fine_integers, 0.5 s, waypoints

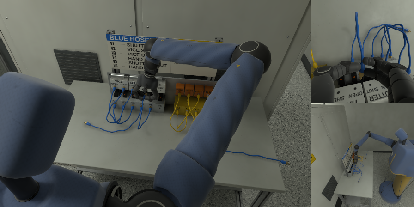R 824 -77 170, 6 20 -98, 13 97 20, 4, tips 0 -15 157, 15 9 161, -15 14 160. Base. Camera -105 -270 1073, 70 10 -71, 14 -99 0
82379,-7732,16957,2046,30739,3141,409,0,-1483,15688,1517,940,16120,-1517,1412,15988,0,0,0

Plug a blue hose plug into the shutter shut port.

86790,-4774,14458,-279,30866,3697,0,0,162,14742,1517,-800,15047,-1517,-135,15127,-9,-1,-3
